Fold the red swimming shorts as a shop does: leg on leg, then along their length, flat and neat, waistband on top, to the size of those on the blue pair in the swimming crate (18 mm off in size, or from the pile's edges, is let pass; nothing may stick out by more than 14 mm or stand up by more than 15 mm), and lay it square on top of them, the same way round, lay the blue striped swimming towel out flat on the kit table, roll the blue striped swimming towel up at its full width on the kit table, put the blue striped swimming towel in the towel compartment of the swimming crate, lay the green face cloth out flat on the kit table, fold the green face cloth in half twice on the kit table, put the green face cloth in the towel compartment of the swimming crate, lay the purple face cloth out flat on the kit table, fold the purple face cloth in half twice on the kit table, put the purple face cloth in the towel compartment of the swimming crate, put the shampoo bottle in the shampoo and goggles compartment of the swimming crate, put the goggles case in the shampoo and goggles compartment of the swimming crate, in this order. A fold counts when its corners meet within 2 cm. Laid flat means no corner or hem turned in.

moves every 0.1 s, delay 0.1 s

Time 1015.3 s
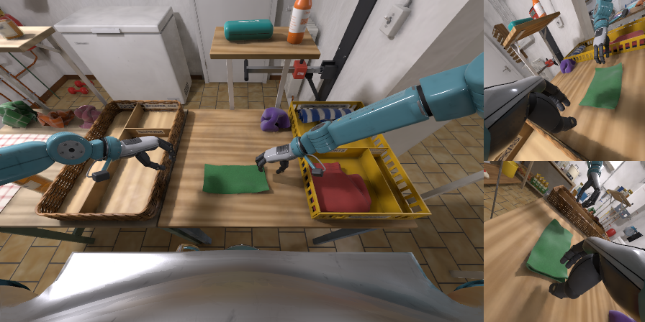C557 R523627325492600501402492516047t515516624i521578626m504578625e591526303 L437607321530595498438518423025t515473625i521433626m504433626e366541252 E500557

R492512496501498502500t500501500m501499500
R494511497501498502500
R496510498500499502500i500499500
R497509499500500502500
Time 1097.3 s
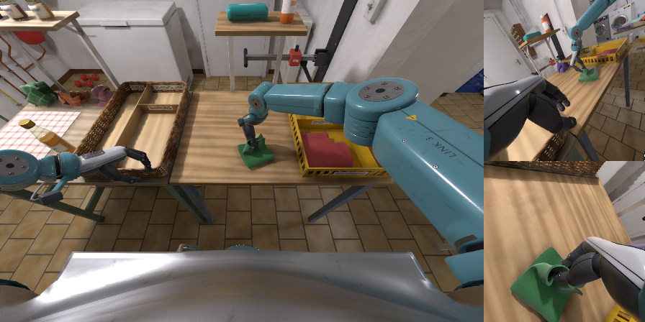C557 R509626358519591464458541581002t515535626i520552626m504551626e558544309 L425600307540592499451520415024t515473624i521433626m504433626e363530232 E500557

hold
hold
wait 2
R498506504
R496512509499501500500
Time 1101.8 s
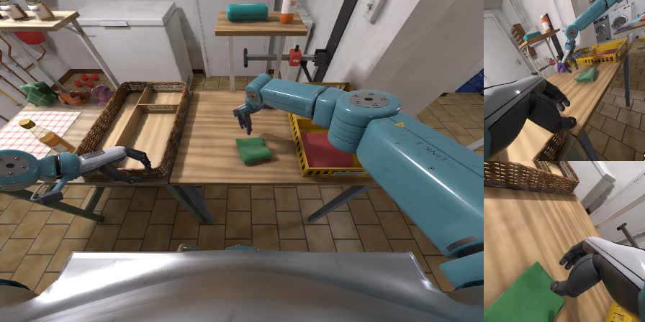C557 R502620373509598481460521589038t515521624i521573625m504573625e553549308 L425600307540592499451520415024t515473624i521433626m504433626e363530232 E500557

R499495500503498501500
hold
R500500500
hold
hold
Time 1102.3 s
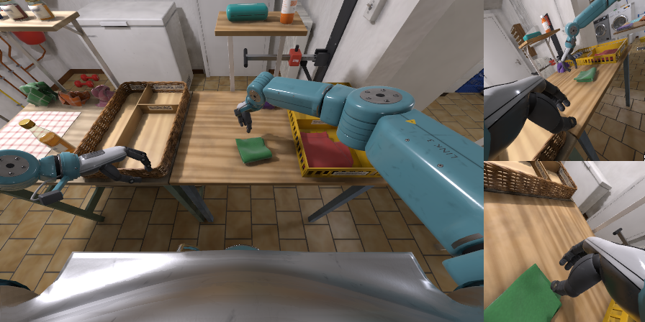C557 R502618373508598484458517589036t515521624i521572625m504573625e557547308 L425600307540592499451520415024t515473624i521433626m504433626e363530232 E500557

R502500496501493501500t500499500i500501500m500501500
R504501491502486503500t500497500i500503500m500503500
R505501489502483504500
R504501490502483504500t500497500i500503500m500503500
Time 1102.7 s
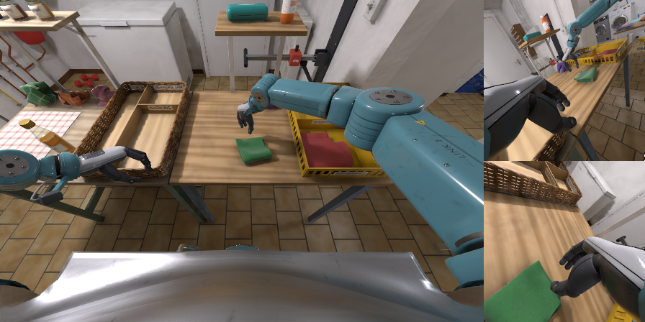C557 R503618370507599488443514581041t515519624i521575625m504575625e564548308 L425600307540592499451520415024t515473624i521433626m504433626e363530232 E500557

R504502491502483503500
R505503491502482503500t500497500i500502500m500502500
R505503492502482504500
R505504492502483504500t500497500i500502500m500502500
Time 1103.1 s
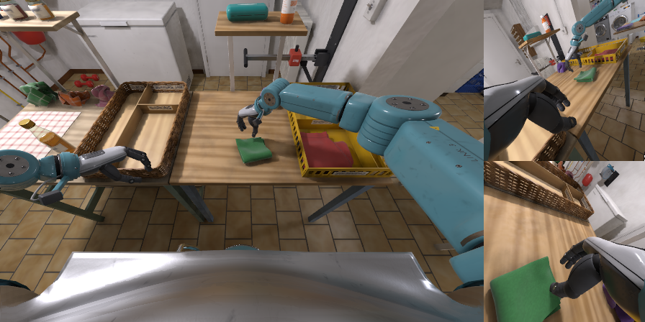C557 R505619367505600492426509567045t515517624i521577625m504577625e570550307 L425600307540592499451520415024t515473624i521433626m504433626e363530232 E500557

R505505492502483503500i500502500m500502500
R505505492502483503500t500498500i500503500m500502500
R505506493502483503500t500498500m500502500
R505507494502483503500t500498500i500502500m500502500
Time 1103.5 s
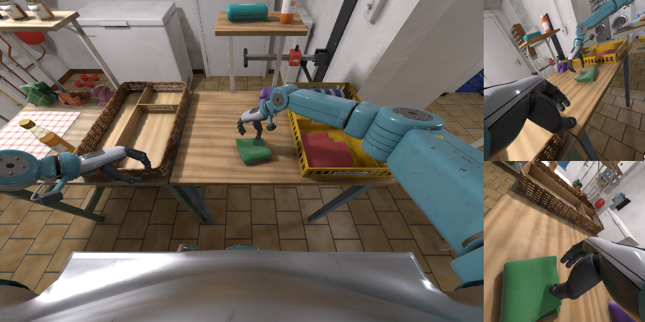C557 R507621364501600496411503546050t515514624i521580625m504579625e574554305 L425600307540592499451520415024t515473624i521433626m504433626e363530232 E500557

R505507494502482503500t500498500i500502500m500502500
R505508494502482504500t500498500i500502500m500502500
R505509494503482504500t500497500i500502500m500502500
R505511495503484503500
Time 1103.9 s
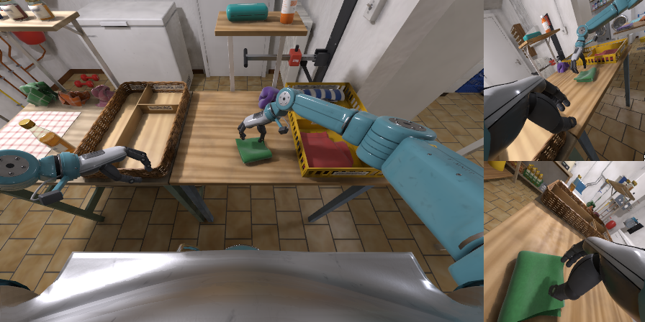C557 R509624361496600500402496519055t515512624i521582625m504582625e574560303 L425600307540592499451520415024t515473624i521433626m504433626e363530232 E500557

R504517495501490499500e490504500
R504522496500496496500e489503501
R503519499e491505500
R501514499
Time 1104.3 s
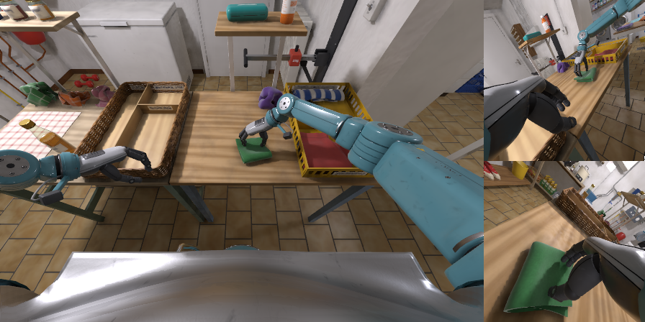C557 R511631360498600500400498510057t515510624i521583625m504583625e571562302 L425600307540592499451520415024t515473624i521433626m504433626e363530232 E500557

R500508500
R500505500t501500500
hold
R501503500499501499500m501501500
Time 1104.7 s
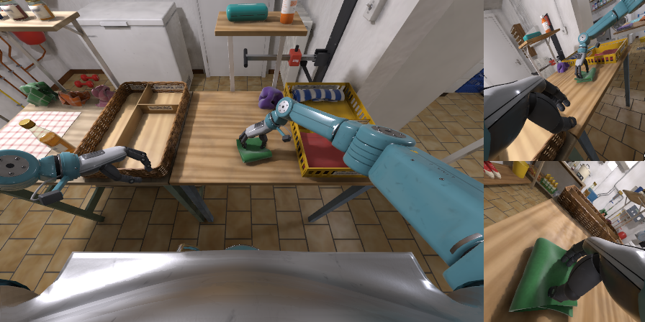C557 R511634360498600501400498510058t515510624i521583625m504583625e569563302 L425600307540592499451520415024t515473624i521433626m504433626e363530232 E500557

R501503499499506499500i500501500
R502503498500512500500
R503503497500515500500
R505503495500515500500t502501501
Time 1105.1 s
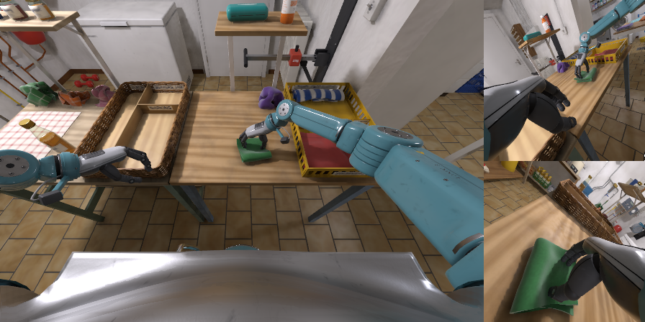C557 R511634360498600500402498521058t514510624i522583625m505584625e572564302 L425600307540592499451520415024t515473624i521433626m504433626e363530232 E500557

R505502494500515500500i499500500
R506503493500516500500t502500501
R506503492499516500500t502499500
R507503492499515500500t502498500m499499501e516491498
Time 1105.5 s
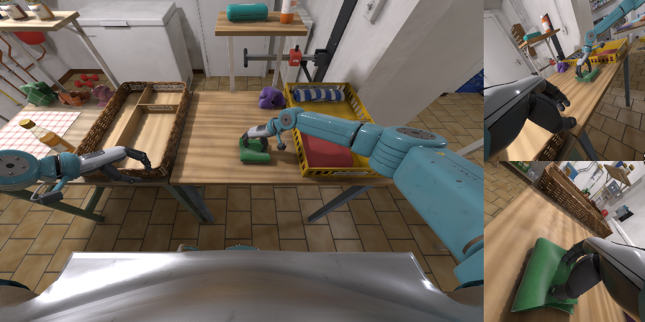C557 R513634358499600501409498542057t515512625i521584625m505584625e581562300 L425600307540592499451520415024t515473624i521433626m504433626e363530232 E500557

R507503492499515500500t502497500
R507503492500515500500
R505504492500515500500m500498500
R505503493499515500500t501497500i500499500
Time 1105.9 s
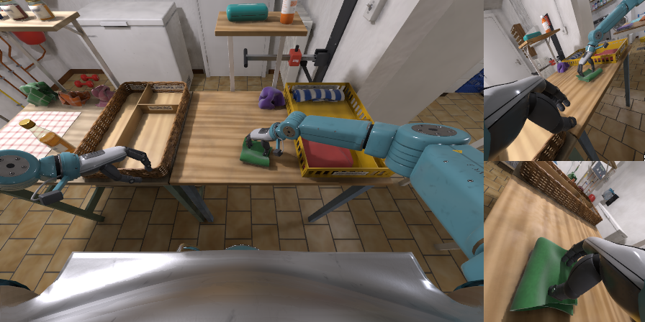C557 R515634355499600502420498560058t515512625i521584625m504584626e587559299 L425600307540592499451520415024t515473624i521433626m504433626e363530232 E500557

R504503494499516500500
R503503496500515500500t501497500
R502503498500510500500
Rt502497500
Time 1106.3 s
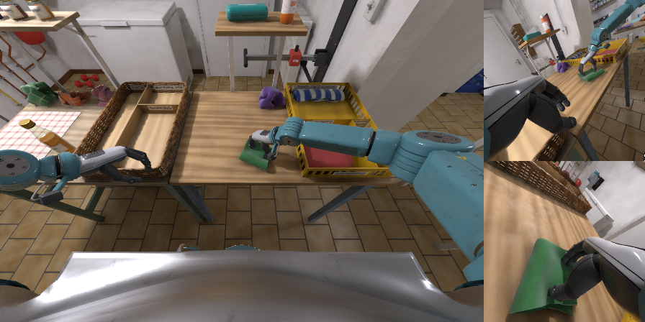C557 R516634353499600502434498575058t515510624i521583625m504583626e590561297 L425600307540592499451520415024t515473624i521433626m504433626e363530232 E500557

hold
Rm500499499
hold
Ri501500501
R501503498499501500500t501499500m501500500
R503503495499506500500
R505503492500511500500m500501501
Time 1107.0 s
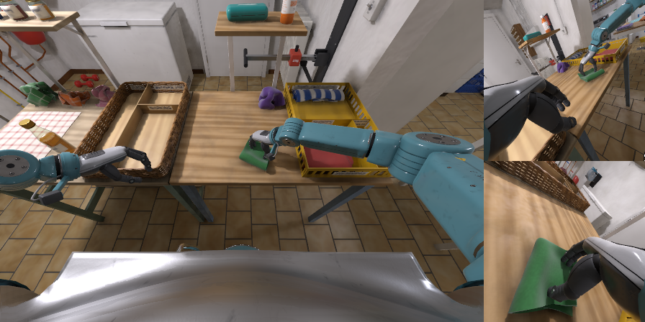C557 R516634353499600501437498578059t516510624i522583626m505583625e590563296 L425600307540592499451520415024t515473624i521433626m504433626e363530232 E500557

R506503491500514500500
R506503491500515499500i500500499
R505504492499515499500t500498500i499500499
R505503492499515500500e501507495
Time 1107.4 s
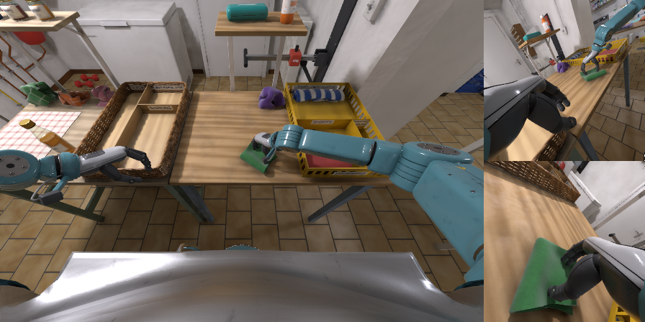C557 R518634350499600502452498588059t516510624i522584626m504584625e592566293 L425600307540592499451520415024t515473624i521433626m504433626e363530232 E500557

R505503493500515500500e500507496
R505503493500515500500
R504503493500515500500
R504503493500515500500
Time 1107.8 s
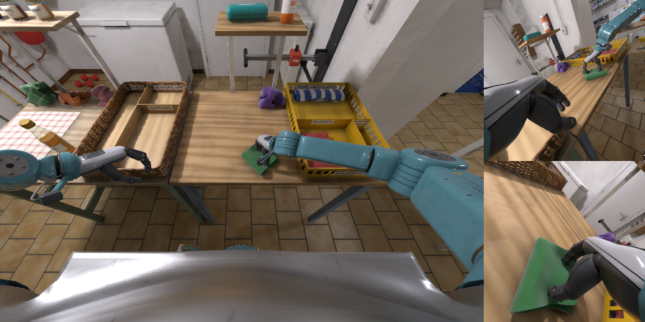C557 R520634347499600502472498596059t515510624i521584625m504584625e592569291 L425600307540592499451520415024t515473624i521433626m504433626e363530232 E500557

R503503494499515500500i500499500
R502503495499515500500t501497500m499500500
R502503495500514500500
R502503496500515500500t501497500
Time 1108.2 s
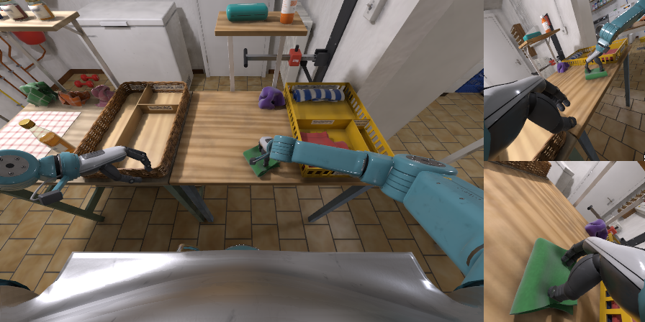C557 R521634345499600502495498600059t515510624i521584625m504584625e589573290 L425600307540592499451520415024t515473624i521433626m504433626e363530232 E500557

R502503496499515499500
R502503497499515499500e489504502
R501503498500515500500
R501502499500514500500
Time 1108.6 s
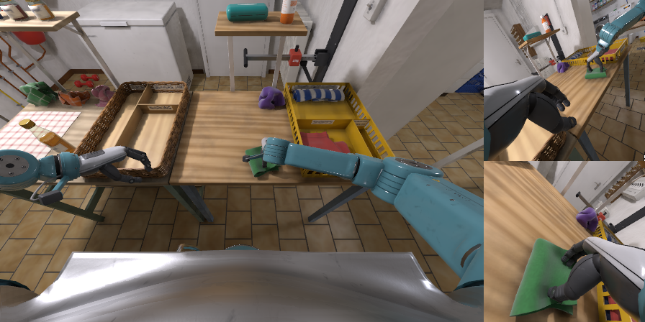C557 R522634345500600501513498599060t515509624i521583625m504584625e586575290 L425600307540592499451520415024t515473624i521433626m504433626e363530232 E500557

R500503499500509500500i500501500
R500502499m500501500
R501495499
R501487499500500500500t502497501i500503501m500503500
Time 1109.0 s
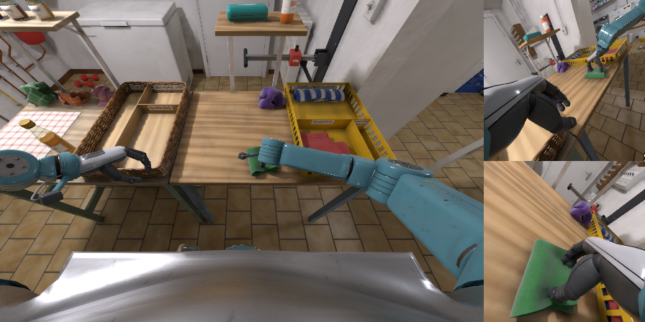C557 R522634344500600502523498597060t515509624i521584625m504584625e583576290 L425600307540592499451520415024t515473624i521433626m504433626e363530232 E500557

R500481497503498499500
R500478494506495499500t500498500i500503500m500503500
R500478491507493499500
R500479489507493499500t499498499i500503499m500503500e513492500
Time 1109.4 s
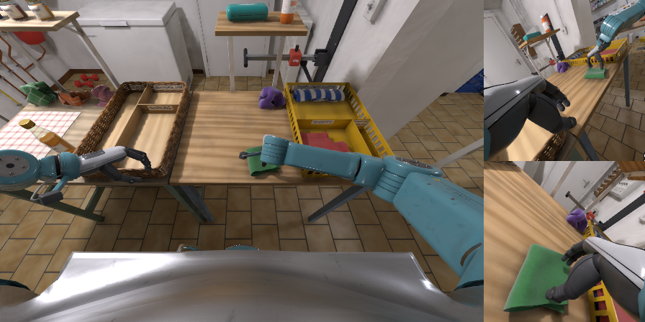C557 R522624342501600509517491598067t516505625i521587626m504587625e587574290 L425600307540592499451520415024t515473624i521433626m504433626e363530232 E500557

R499483490507493499500
R500489492506493499500
R500495495
R500498499501499500500
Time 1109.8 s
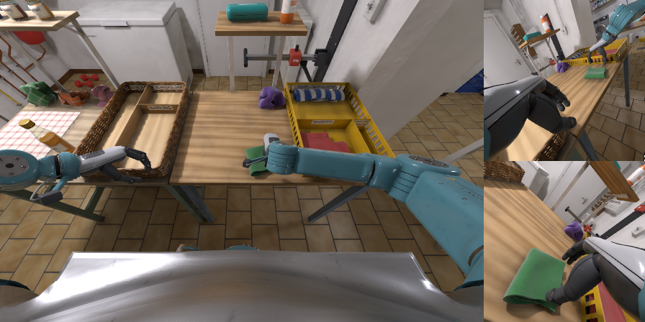C557 R522619339501599517508483598071t515504624i521590625m504589625e591572290 L425600307540592499451520415024t515473624i521433626m504433626e363530232 E500557

hold
hold
hold
R518505486504497500500i500501500m500501500
R535510473508494500500t500499500
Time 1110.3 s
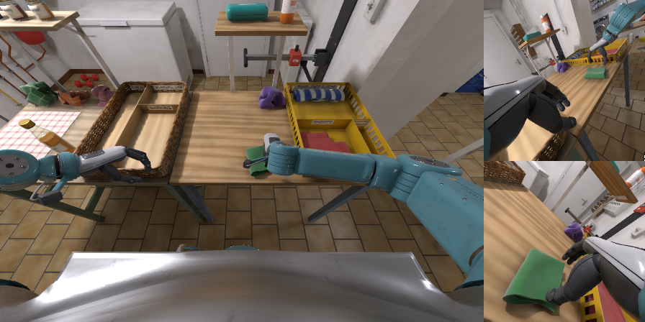C557 R522619339501598518508482598071t515504624i521590625m504590625e591572289 L425600307540592499451520415024t515473624i521433626m504433626e363530231 E500557

R540511468510492500500
R535510471510492500500i500501500m500501500e541491465
R528509476509492500500t500499500
R523507481509493500500i500501500m500502500
